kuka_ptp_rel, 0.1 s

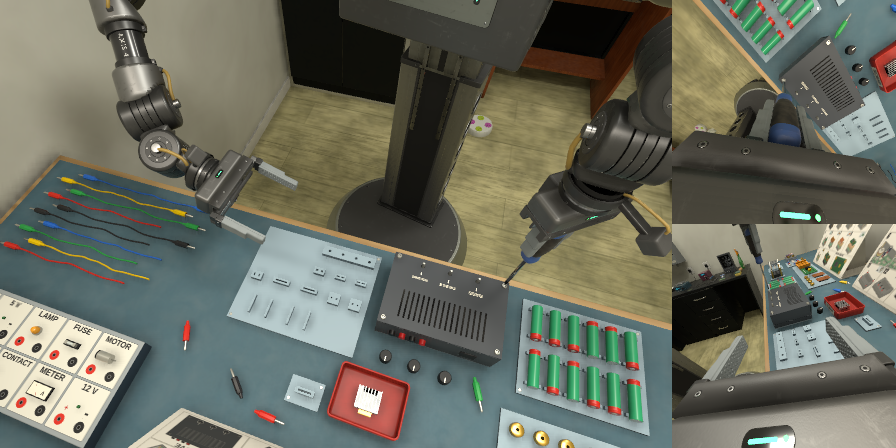R joints 80 39 -121 91 10 40 -114, 512 -85 167, -11 96 -25, 99 12 0, 110. L joints 119 48 -122 134 -70 7 41, 397 316 222, 0 0 -100, 75 -66 0, 29. Torso joints 781. Base. Camera 777 200 719, -45 -28 -85, -50 86 -2

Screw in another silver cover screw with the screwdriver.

L: PTP_REL {A1 -0.02, A2 -0.06, A3 0.07, A4 0.01, A5 -0.06, A6 0.01, A7 10.56}
L: GRIP(0.1)
